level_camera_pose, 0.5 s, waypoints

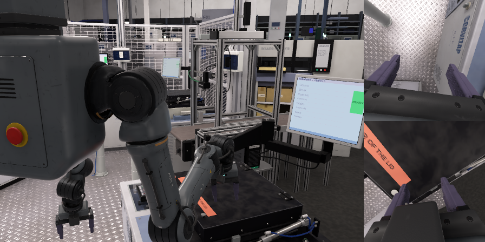R 159 552 955, 12 99 11, 99 -12 -5, 66. L -387 672 921, -8 97 24, 95 0 32, 94. Base. Camera 924, 0 27 96, 100 0 0
R540638489512599511599488495066 L403668480492597524595500532094 B500500500

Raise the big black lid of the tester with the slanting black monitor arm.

R512643499524593526595471514030 L403668480492597525595500531094
